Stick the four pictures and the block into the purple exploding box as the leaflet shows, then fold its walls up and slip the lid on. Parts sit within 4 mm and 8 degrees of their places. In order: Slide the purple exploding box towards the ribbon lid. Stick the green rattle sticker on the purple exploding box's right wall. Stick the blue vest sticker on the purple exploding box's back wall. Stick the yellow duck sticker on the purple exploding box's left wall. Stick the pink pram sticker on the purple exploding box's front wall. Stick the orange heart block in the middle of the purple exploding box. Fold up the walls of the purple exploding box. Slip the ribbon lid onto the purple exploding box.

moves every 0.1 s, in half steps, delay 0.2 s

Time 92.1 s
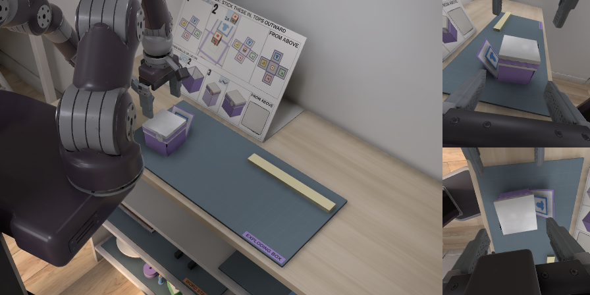C544 R464722518500600500560500580094e460605482 L447738532572539442437500422094e391661525

R500546498 L523528508526524524500
R500532498 L524524502522520518500
R502520498 L524520494515512513500
R500510498 L525514488
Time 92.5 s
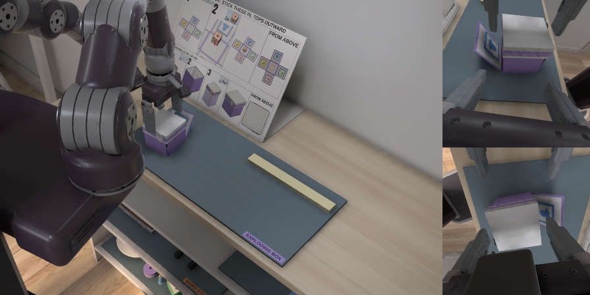C544 R464735518500600500560501580094e460616486 L452745534552560439424500435094e399663524

L525508486
R500498498 L519504486500500500500
L511502489
L505500493
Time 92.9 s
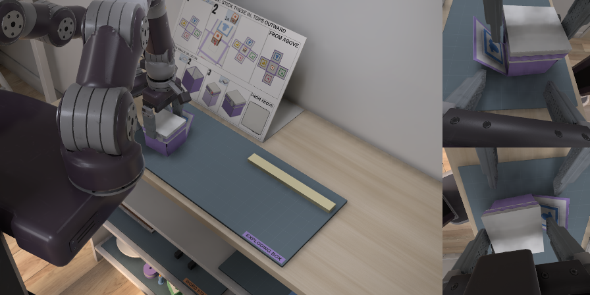C544 R464738518500600500560500580094e460618487 L457748532545567441421500439094e404665521

hold
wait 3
L498498496
hold
L498496496
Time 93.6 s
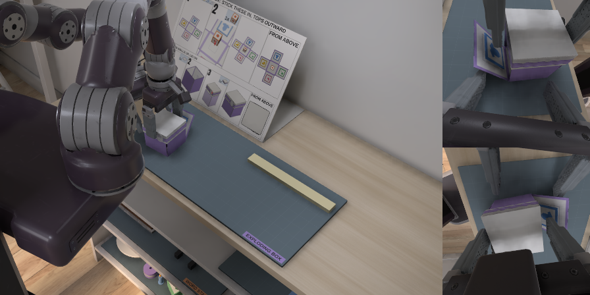C544 R465738518500600500560500580094e461618487 L459749531545567441421500439094e405666520

hold
hold
hold
R500498498500500500460
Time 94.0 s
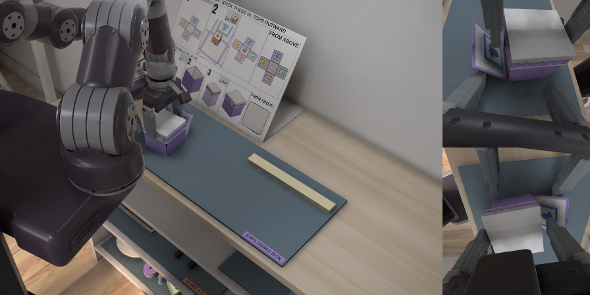C544 R465738518500600500560500580094e461618487 L459749531545567441421500439094e405666520

R500498498500500500460
R500498498500500500460
R500498498500500500490
R500496498502500498490
R498492498504498498490
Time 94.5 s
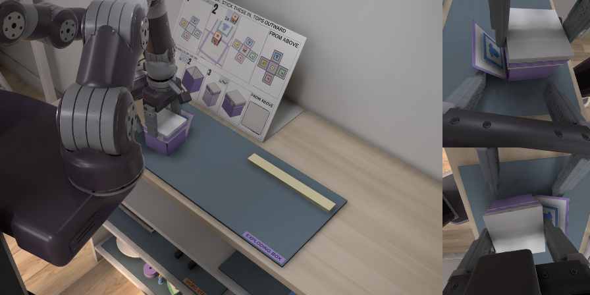C544 R465738518500600500560500580083e461618487 L459749531545567441421500439094e405666520

R498488496508500495500
R500486496509500491500
R502484496511500489500
R502484498513500489500
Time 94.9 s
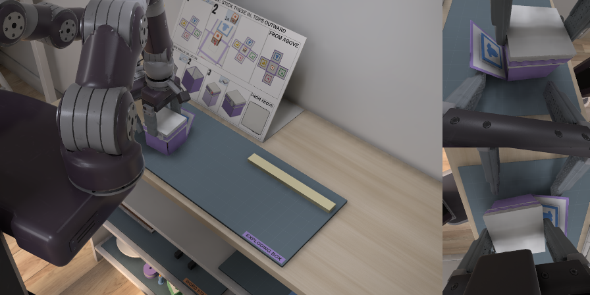C544 R464737518502600503560496580083e460616486 L459749531545567441421500439094e405666520

R498484498515500491500
R496486496513500493500e487490487
R498490496510500495500e491492493
Re496498498
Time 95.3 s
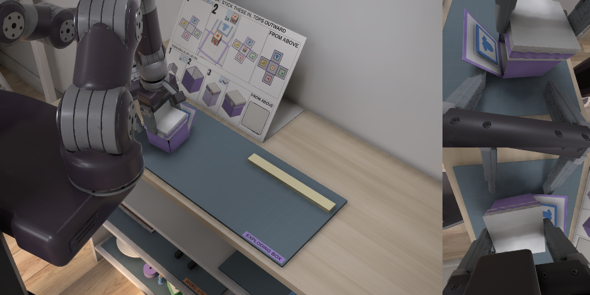C544 R465734518510599513559484579083e457613484 L459749531545567441421500439094e405666520

hold
hold
hold
hold
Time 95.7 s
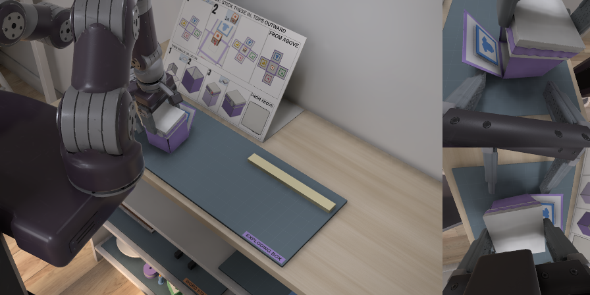C544 R464733518512598517558480579083e455612483 L459749531545567441421500439094e405666520

hold
R499500494
hold
R500498496
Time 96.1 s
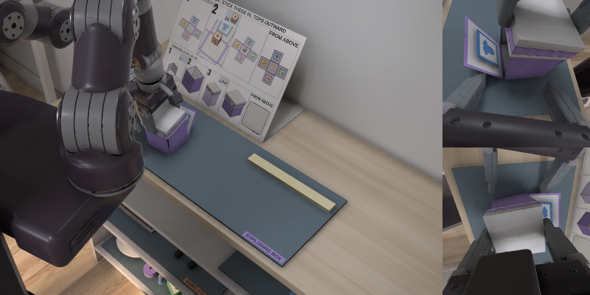C544 R464733518512598517558480579083e455612483 L459749531545567441421500439094e405666520

hold
hold
hold
L495496494
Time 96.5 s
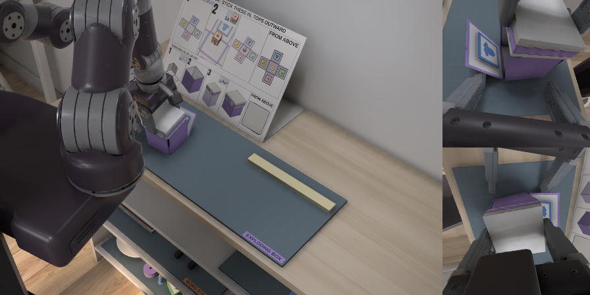C544 R464733518512598517558480579083e455611482 L459749531545567441421500439094e405666520

L493494489
L491492485
L490490483
L490490483
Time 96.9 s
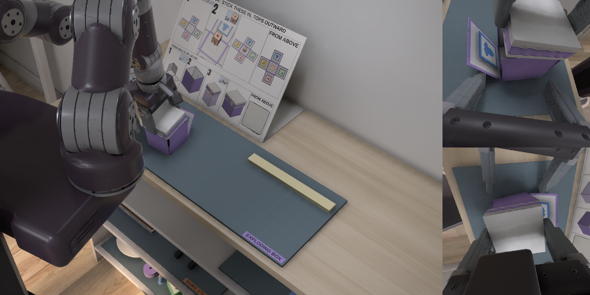C544 R464733518512598517558480579083e455611483 L458748530545567441421500439094e405664520

L488492483
L488494483
L491496485
L493496485
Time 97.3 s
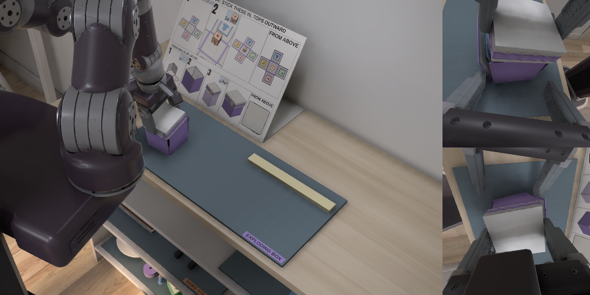C544 R464733518512598517558480579083e456612483 L455747526545567441421500439094e405657520

L493496489
L493498489
L495498490
L495498492
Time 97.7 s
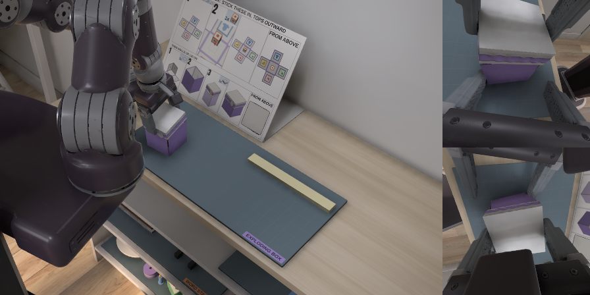C544 R464733518512598517558480579083e456611483 L454747524545567441421500439094e405655520

hold
hold
L500498496
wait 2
R500500500496500502500
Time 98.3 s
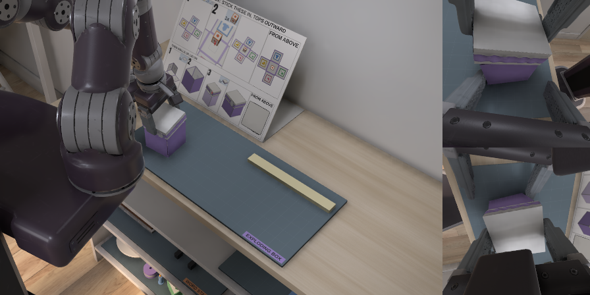C544 R464733517512598516558480579083e456611483 L453747523545567441421500439094e405654520

R502504500490500505500
R506508499488502505500 L500500498
R504510500487502509500
R500508500487500511500 L498500498
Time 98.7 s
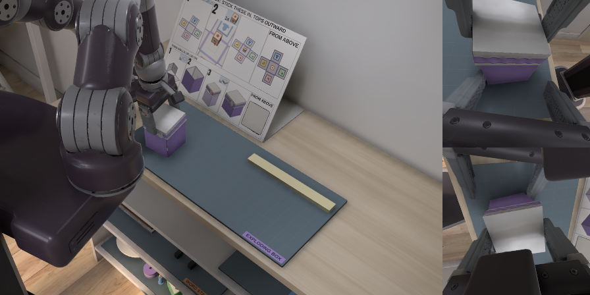C544 R464734517509599511559485580083e457611485 L453747523545567441421500439094e405654520

R498508500489500509500 L498502498
R498508498493500507500 L500502500
R498506498495500507500 L502502500
R500504500 L502502502
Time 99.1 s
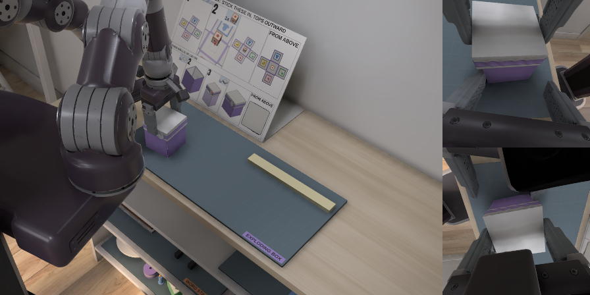C544 R464736518501600501560498580083e460615487 L453748523545567441421500439094e405655520

R500504498 L502502502
R500502496 L502500502
R500502496 L502500502
R502502498 L502502502
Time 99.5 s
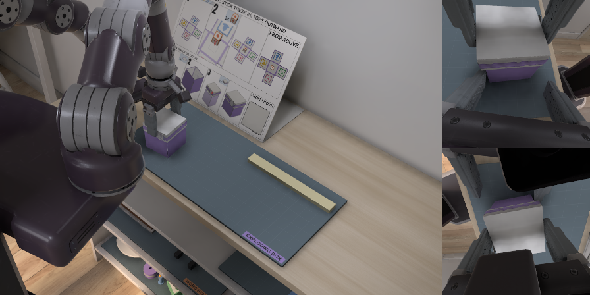C544 R464737518500600500560500580083e461617487 L454748524545567441421500439094e405657520

R502502498 L502502504
R500502498 L499500508
R500502498 L493500513
R500502498 L484496522
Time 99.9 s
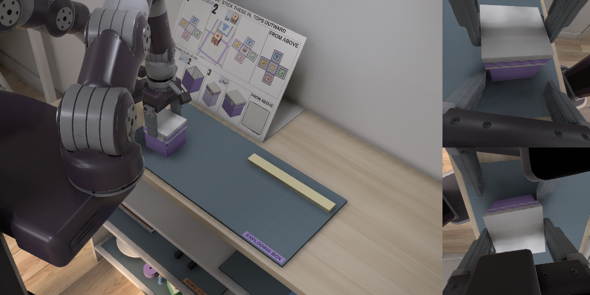C544 R465738518500600500560500580083e461617488 L454749525545567441421500439094e405658520

R500502498 L475492529
R500504498 L461480534
L449472533
R500504500500500498500 L451466529
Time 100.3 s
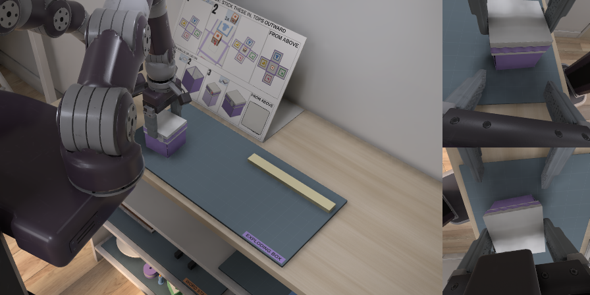C544 R465738518500600500560500580083e461618488 L450748531545567441421500439094e402660522

L460468520
R500504498 L477480510
hold
hold
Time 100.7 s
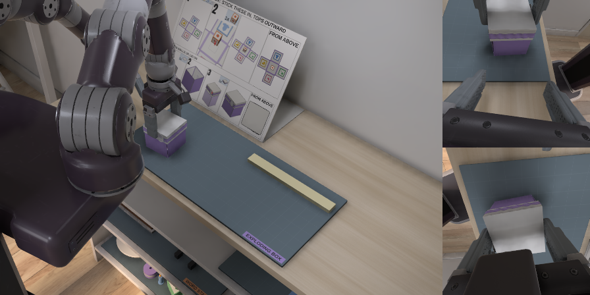C544 R464738518500600500559500580083e461618488 L440742537545567441421500439094e396655526

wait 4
L502498498
hold
hold
hold
R502504498500500500514
hold
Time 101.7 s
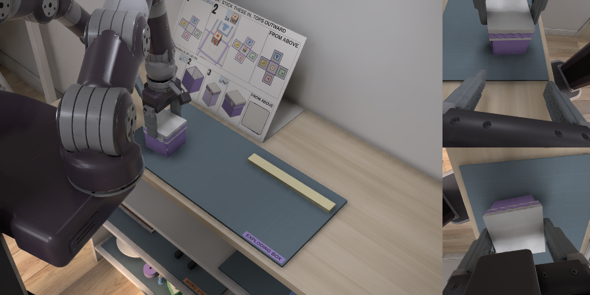C544 R464738518500600500559500580083e461618488 L440741537545567441421500439094e396654526

hold
hold
R498494496
R498486496
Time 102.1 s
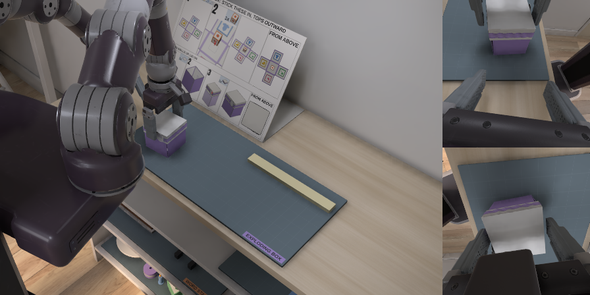C544 R465739518499600499559501580094e461619488 L440741537545567441421500439094e396654526

R500470498 L500498498
R500452498
R500436498
R500426496
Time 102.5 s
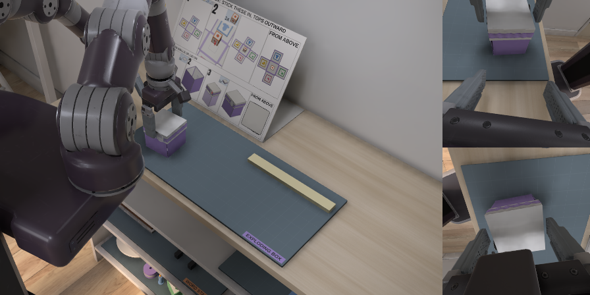C544 R464736518500600500559500580094e461616487 L440741537545567441421500439094e395654526

R500432496
R500450498
R502470498
hold
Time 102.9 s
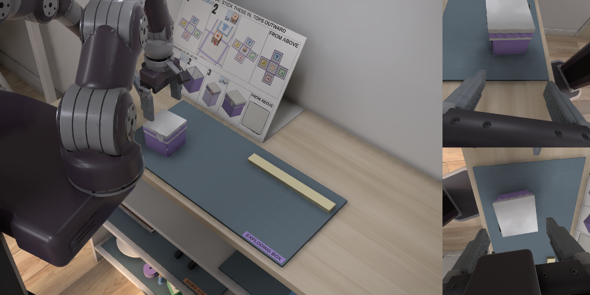C544 R464722518500600500559500580094e460604482 L440741537545567441421500439094e395654526

R500496498
hold
R500498498
hold
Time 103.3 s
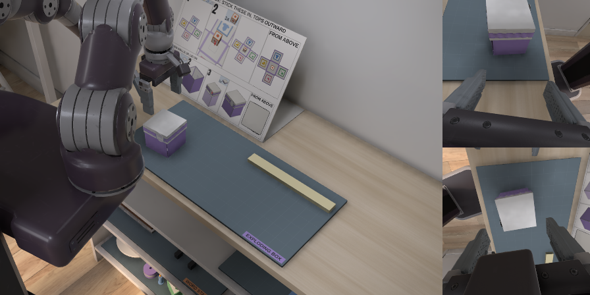C544 R464718518500600500559500580094e460601481 L440741537545567441421500439094e395654526

hold
hold
hold
hold
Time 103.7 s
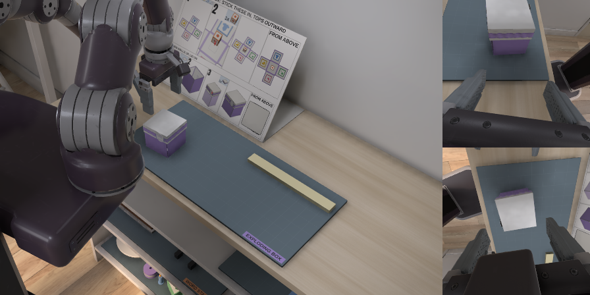C544 R464718518500600500559500580094e460601481 L440741537545567441421500439094e395654526

hold
hold
